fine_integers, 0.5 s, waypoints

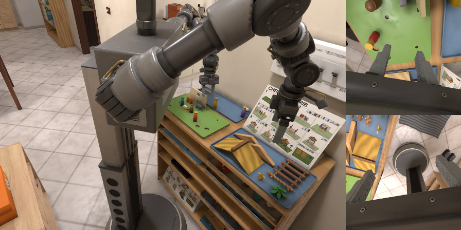R 516 -60 410, 0 0 -100, -11 -99 0, 110. L 257 496 174, 7 -15 -99, 90 43 0, 44. Base. Camera 295 -685 862, -17 79 -59, 97 24 4
51643,-5988,40972,-31358,1722,18,11000,25717,49623,17396,16070,25357,-1339,4433,0,0,0

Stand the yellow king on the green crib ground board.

51675,-5890,40910,-31371,1721,-1,11000,31801,61165,15167,10162,27988,-896,4433,2,5,-2
